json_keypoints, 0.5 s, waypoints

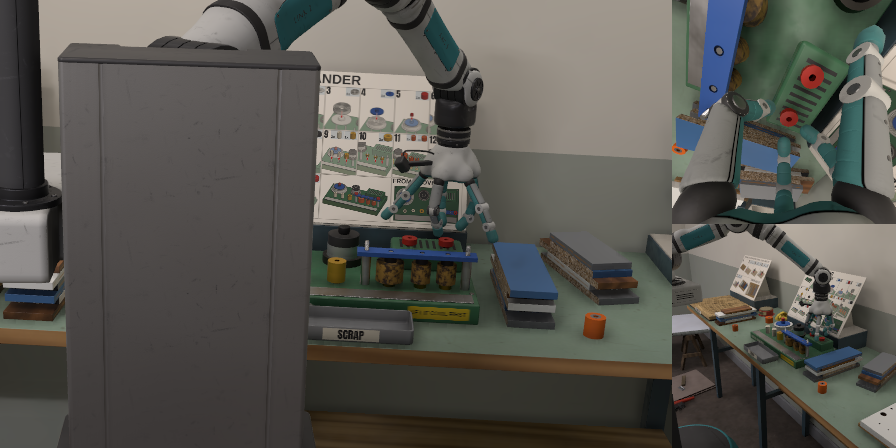R 555 -446 86, 0 0 -100, 80 -60 0, 43, tips 0 -30 146, 104 -34 137, 17 24 146, -17 24 146, -103 -34 137. Base. Camera -1178 -19 646, 94 -12 -31, -11 -99 5
{"arm": {"points": [554.3, -445.6, 206.0, 529.1, -426.7, 86.0, 580.0, -464.5, 86.1], "thumb": [0.0, -29.9, 146.2], "index": [103.8, -33.8, 137.0], "middle": [17.5, 24.1, 146.3], "ring": [-17.3, 23.9, 146.2], "little": [-103.4, -33.8, 136.8]}, "base": [0.0, 0.0, 0.000]}

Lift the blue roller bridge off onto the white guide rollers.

{"arm": {"points": [487.1, -391.8, 233.8, 456.8, -382.4, 113.7, 518.1, -400.9, 113.9], "thumb": [0.0, -30.5, 146.1], "index": [112.5, -36.3, 129.3], "middle": [17.9, 24.6, 146.2], "ring": [-17.5, 24.5, 146.2], "little": [-112.6, -36.7, 128.8]}}
